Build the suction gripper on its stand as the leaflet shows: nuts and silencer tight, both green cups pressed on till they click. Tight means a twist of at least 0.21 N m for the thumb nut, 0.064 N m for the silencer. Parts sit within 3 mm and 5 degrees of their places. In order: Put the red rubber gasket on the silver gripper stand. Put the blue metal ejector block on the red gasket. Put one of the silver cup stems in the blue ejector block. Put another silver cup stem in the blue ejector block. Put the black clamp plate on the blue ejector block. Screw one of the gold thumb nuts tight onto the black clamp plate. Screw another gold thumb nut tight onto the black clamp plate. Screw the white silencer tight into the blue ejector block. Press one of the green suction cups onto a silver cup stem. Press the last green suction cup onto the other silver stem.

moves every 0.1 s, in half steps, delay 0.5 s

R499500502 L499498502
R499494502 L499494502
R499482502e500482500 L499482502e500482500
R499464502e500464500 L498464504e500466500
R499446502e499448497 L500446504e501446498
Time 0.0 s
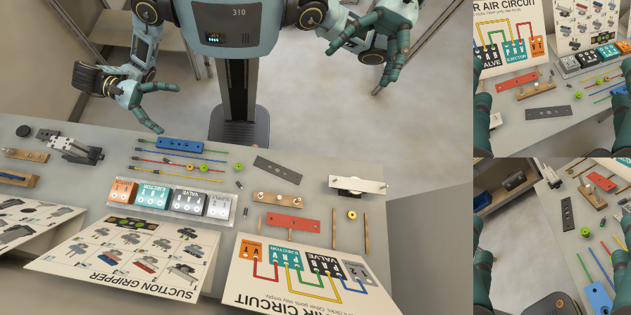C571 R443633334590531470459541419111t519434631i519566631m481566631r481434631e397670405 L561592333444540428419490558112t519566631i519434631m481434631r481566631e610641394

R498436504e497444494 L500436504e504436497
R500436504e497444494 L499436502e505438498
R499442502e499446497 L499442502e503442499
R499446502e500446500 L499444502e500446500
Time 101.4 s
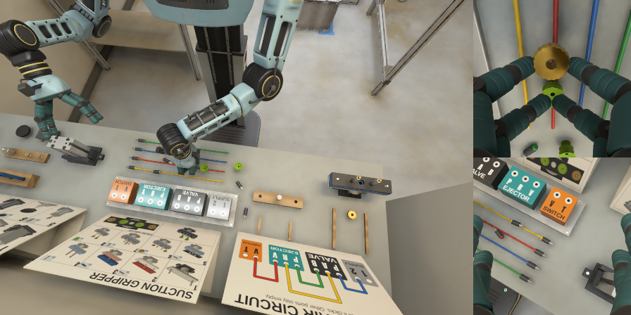C571 R378632323522574437406500467111t519434631i519566631m481566631r481434631e372628425 L450688310500600500517500598023t519519630i519479631m481491628r481509628e513629353

hold
Lt500496499i500507498m500498501r500502501
Lt500497500i500505499m500495502r500504502
Lm500496501
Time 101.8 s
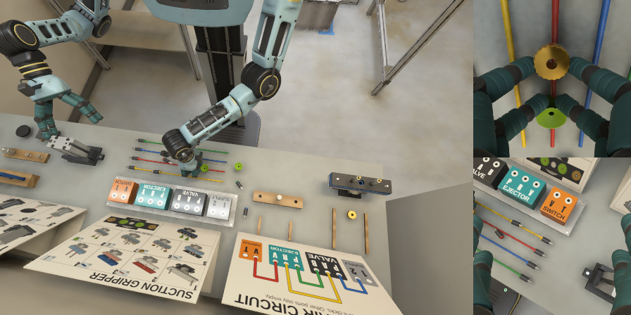C571 R378632323522574437406500467111t519434631i519566631m481566631r481434631e372628425 L451697310500600500517500598024t519519631i519480631m481489628r481511628e512630354

hold
Lt500498499i500503499m500500499r500500499
Lt500500499i500501500m500502500r500498499
Lt500502500i500498500m500500499r500500499
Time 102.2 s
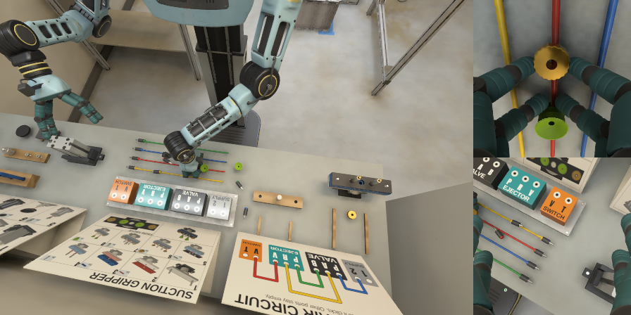C571 R378632323522574437406500467111t519434631i519566631m481566631r481434631e372628425 L450699310500600500517500598024t519520631i519479631m481488629r481512629e512630355

Lt500504500i500496500m500497500r500503500
Lt500506500i500493500m500491501r500509501
Li500493500m500490502r500510502
Lt500502500i500493500m500491502r500509502
Li500495500r500506501
Li500496500
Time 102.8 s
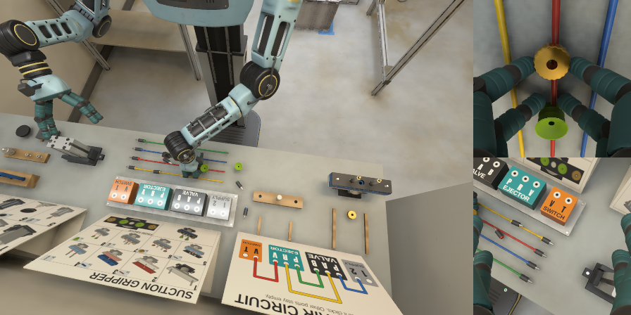C571 R378632323522574437406500467111t519434631i519566631m481566631r481434631e372628425 L450699310500600500517500598027t519521631i519478631m481486629r481513629e512630355

Lm500498500r500502500
Li500501500m500498500
L499498502i500504500m500498500
L496498503m500498500
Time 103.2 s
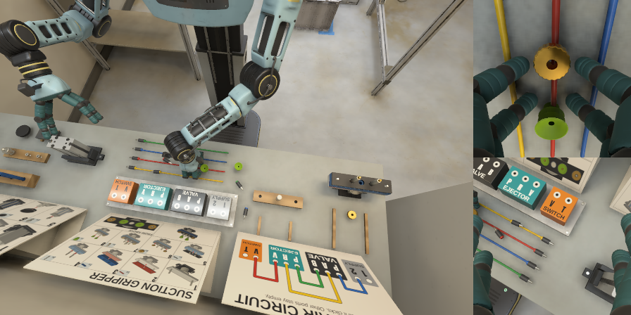C571 R378632323522574437406500467111t519434631i519566631m481566631r481434631e372628425 L450699310500600500517500598038t519526631i519472631m481477631r481523631e512630355

Li500504500m500499500
Li500502500
hold
hold
Lt500495500i500505500m500505500r500496500
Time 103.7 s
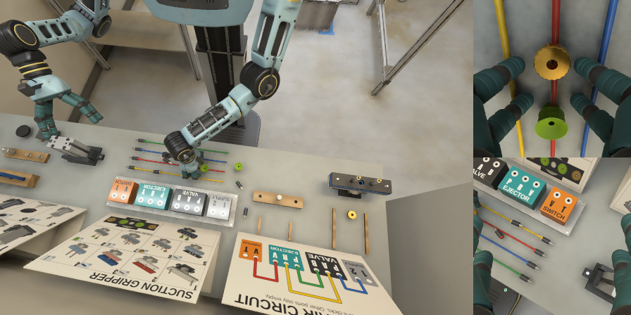C571 R378632323522574437406500467111t519434631i519566631m481566631r481434631e372628425 L450699310500600500517500598039t519526631i519471631m481474631r481525631e512629354

hold
Lt500495500i500505500m500505500r500496500
Lt500496500i500505500m500505500r500496500
Lt500499500i500501500m500501500r500499500
Lt500490497i500515496m500514496r500487496
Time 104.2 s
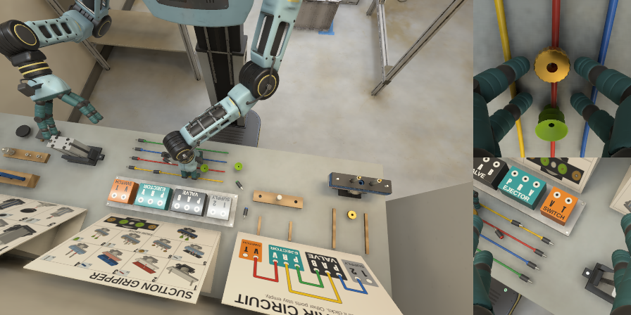C571 R378632323522574437406500467111t519434631i519566631m481566631r481434631e372628425 L450699310500600500517500598032t519524631i519475631m481475631r481524631e511629354

Lt500482493i500527488m500525489r500475489
Lt500480491i500531485m500528486r500472487
Lt500484493i500526488m500515492r500485493
Lt500487496i500520492m500504499r500496499
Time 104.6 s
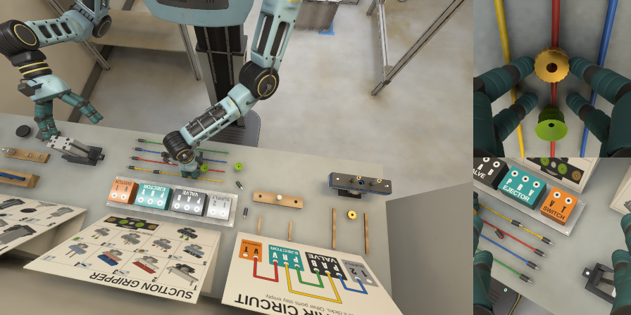C571 R378632323522574437406500467111t519434631i519566631m481566631r481434631e372628425 L450699310500600500517500598027t519521631i519478631m481480631r481521631e511629354

Lt500494499i500510497m500495503r500506503
Lt500495499i500509497m500494503r500506503
Lt500495499i500508498m500494503r500506503
Li500508498m500495502r500505502
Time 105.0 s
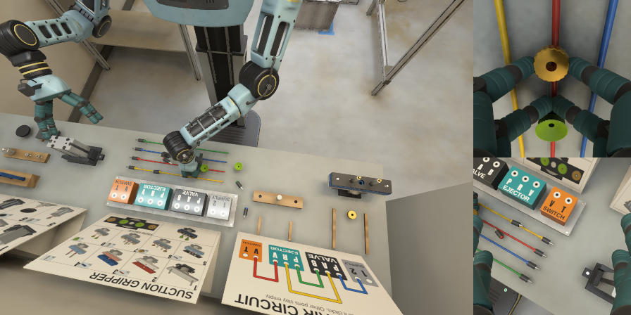C571 R378632323522574437406500467111t519434631i519566631m481566631r481434631e372628425 L450699310500600500517500598022t519518630i519480631m481495626r481506625e511629354

Lt500495499i500507498m500496501
hold
Lr500502500
hold
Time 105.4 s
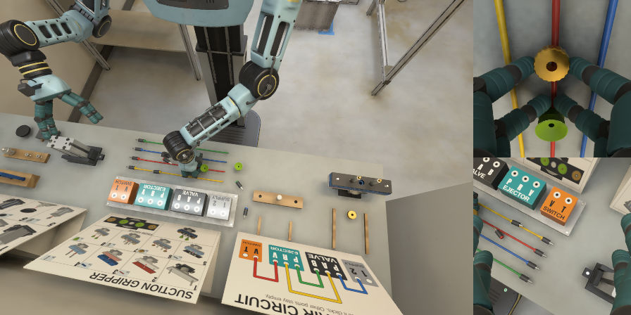C571 R378632323522574437406500467111t519434631i519566631m481566631r481434631e372628425 L450699310500600500517500598025t519520631i519479631m481489629r481511629e511629354

L502498501
L502486501
L502472501
L502456501i500508498m500501500r500499500
L504444502
L502444501i500509498r500498500
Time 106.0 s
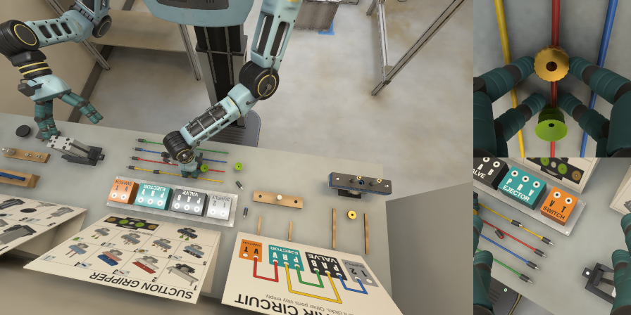C571 R378632323522574437406500467111t519434631i519566631m481566631r481434631e372628425 L450699310500600500517500598025t519520631i519479631m481486629r481515629e511629354

L502452501t500494498i500510497m500502499r500498499
L501470503t500493498i500511497m500503499r500497499
L502484501i500512497r500497499
Lt500492498i500513496m500503499r500497499
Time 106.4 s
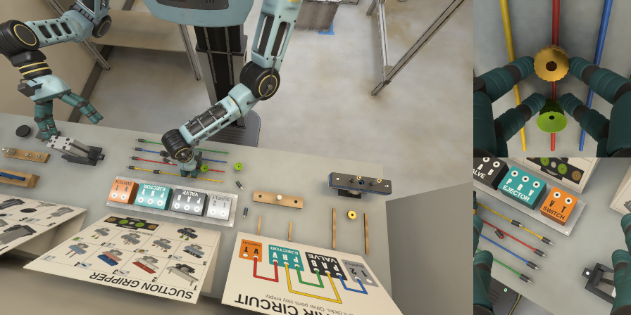C571 R378632323523574437406500467111t519434631i519566631m481566631r481434631e372628425 L450694310500600500517500598025t519520631i519479631m481486629r481515629e513630354

Lm500503499r500497499
Li500512496m500501499r500499500
Lt500493498i500511496m500499500r500501500
Lt500495498i500509497m500497501r500503501 B500503500
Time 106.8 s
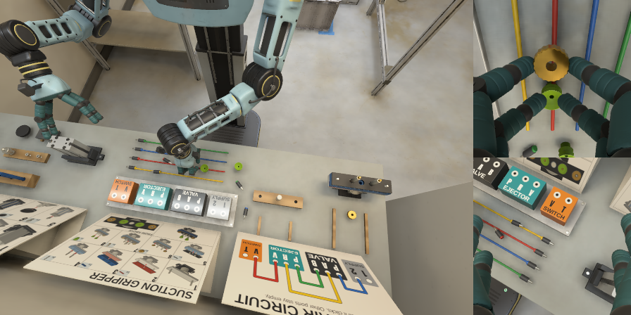C571 R378632323523574437406500467111t519434631i519566631m481566631r481434631e372628425 L450687310500600500517500598024t519519631i519479631m481489629r481512629e514629354

Lt500495499i500508498m500496502r500504502 B500512500
Lr500503501 B501526500
Lt500494498i500511497m500501500r500499500 B501539501
Lt500494498i500510497m500501499r500499499 B501550502
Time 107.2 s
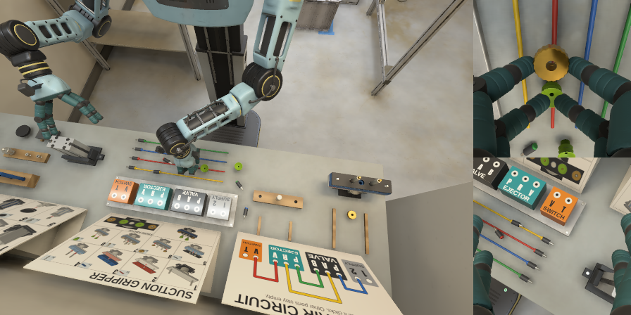C571 R378632323522574437406500467111t519434631i519566631m481566631r481434631e372628425 L450686310500600500517500598024t519519631i519479631m481490628r481510628e514629353

Lr500499500 B500558502
Lt500496499i500507498m500497501r500503501 B500563502
Lm500497501r500503501 B501564502
L498498504 B501562502
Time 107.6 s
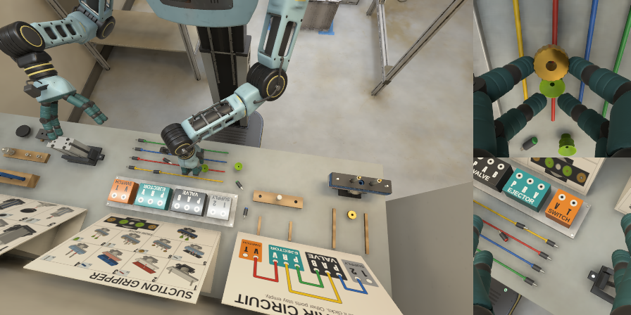C571 R390632320523574437406500467111t519434631i519566631m481566631r481434631e381628422 L462686307500600500517500599024t519519631i519479631m481488629r481513629e524629351

Li500508498 B501557502
B500549502
B500538502
B500525501
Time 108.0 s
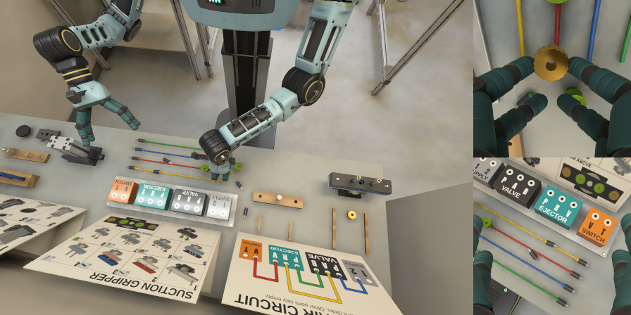C571 R417632315523574437406500466111t519434631i519566631m481566631r481434631e407628417 L489686302500600500517500599025t519520631i519479631m481486629r481514630e549629347

B500511500
hold
hold
hold
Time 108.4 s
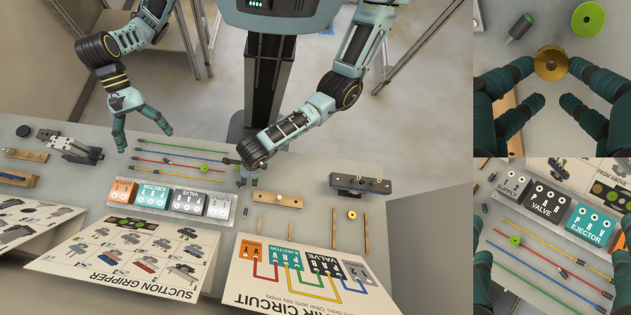C571 R436632311523574437406500466111t519434631i519566631m481566631r481434631e428628413 L508686299499600500516500599025t519520631i519479631m481486630r481515630e570629343

hold
hold
hold
hold
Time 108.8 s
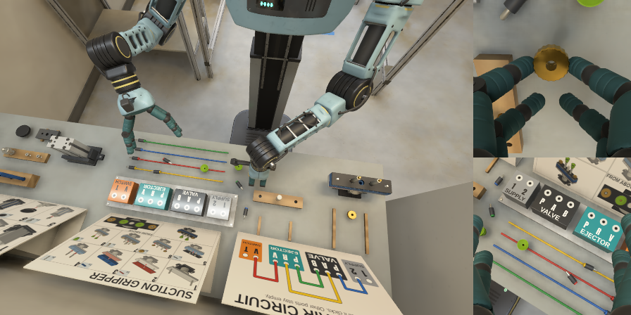C571 R437632311523574437406500466111t519434631i519566631m481566631r481434631e430628412 L509686299500600500516500599025t519520631i519479631m481486630r481515630e573629343

hold
L527488501
L559476500
L598462499
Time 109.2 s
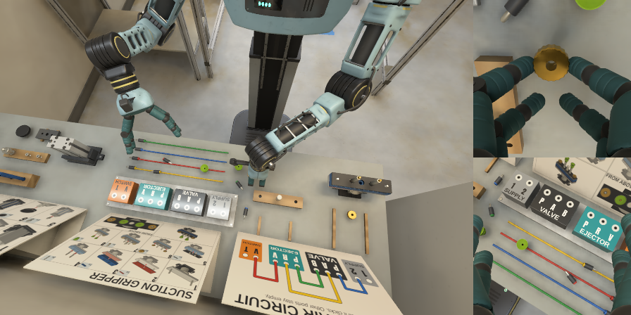C571 R438632310523574437406500465111t519434631i519566631m481566631r481434631e430628412 L510686298500600500516500599025t519520631i519479631m481486630r481515630e573629343

L624450497
L641444496t500495499i500510498m500501500r500498500
L645442496t500494499i500511497m500502499r500497499
L646442495501502498500t500494498m500503499
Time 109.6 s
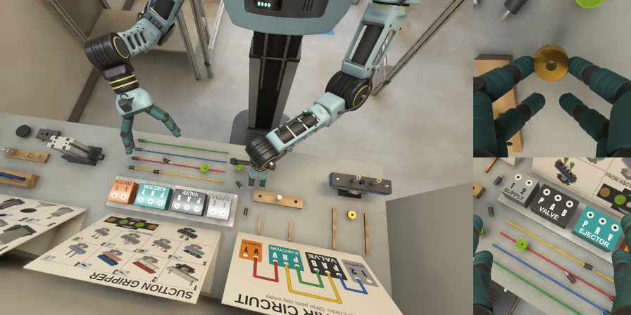C571 R437632310523574437406500465111t519434631i519566631m481566631r481434631e430628412 L515684298500600500516500599025t519520631i519479631m481486630r481515630e576630343

L648440496t500493498m500503499
L649440494t500494498i500510497m500501500e611468512
L650440495i500509497m500499500r500501500e628442503
L653440494t500496499i500508498m500498501r500502501e634426504
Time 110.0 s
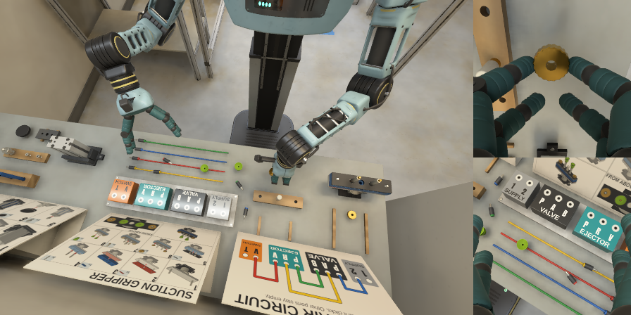C571 R438632310523574437406500465111t519434631i519566631m481566631r481434631e430628412 L534676297499600499516501599024t519520631i519479632m481486629r481514630e594632346

L657444496i500507498m500497501r500503501e627422518
L654458497
L650472497
L650484497
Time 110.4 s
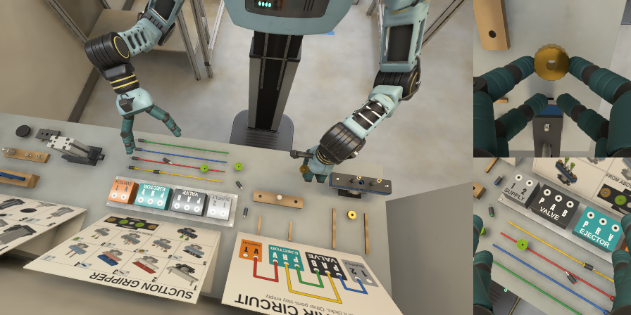C571 R438632310523574437406500465111t519434631i519566631m481566631r481434631e430628412 L559667296499600499517501599024t519520631i519479632m481488629r481512629e614628349

L650492495
L650502495501502498500
L646510495
L624516497
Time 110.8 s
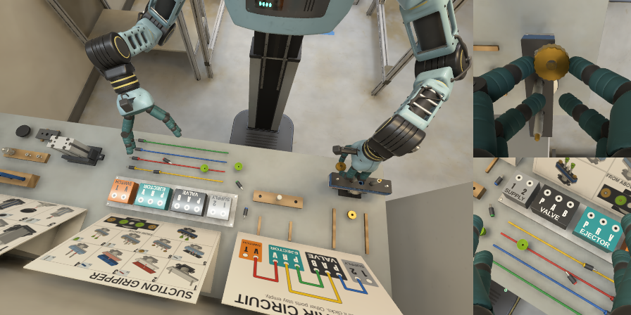C571 R438632310523574437406500465111t519434631i519566631m481566631r481434631e430628412 L588659295499600499517501599025t519520631i519479632m481486630r481515630e634616354

L595518497
L557514499
hold
Lt500495498i500509497m500501499r500499499
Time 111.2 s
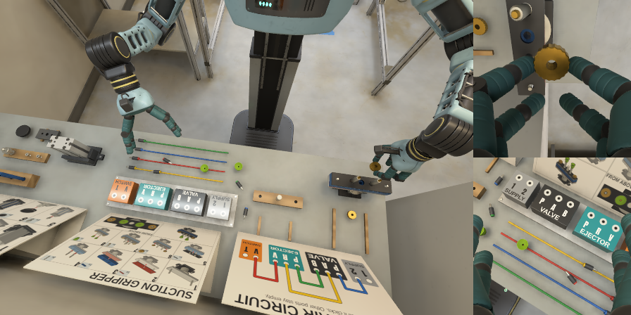C571 R438632310523574437406500465111t519434631i519566631m481566631r481434631e430628412 L613660294499600500518500598025t519520631i519479632m481486630r481515630e645604362

Lt500496499i500507498m500501500r500499500
Lm500499500r500500501
Lm500499500r500501500
hold
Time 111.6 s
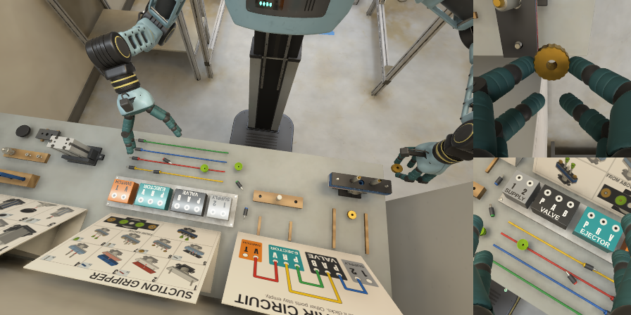C571 R438632310523574437406500465111t519434631i519566631m481566631r481434631e430628412 L622663293500600500518500598025t519520631i519479632m481486630r481515630e648599365

hold
L496498503
hold
hold
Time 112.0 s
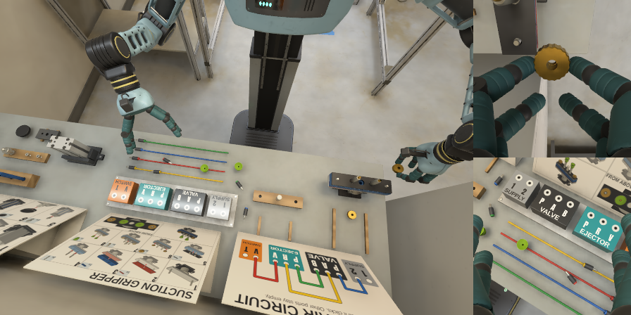C571 R438632310523574437406500465111t519434631i519566631m481566631r481434631e430628412 L622663293500600500518500598025t519520631i519479631m481485629r481515630e648599365

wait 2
L499514488
L498528474
L497538460
L496540457t500494499i500509497m500502500r500498500
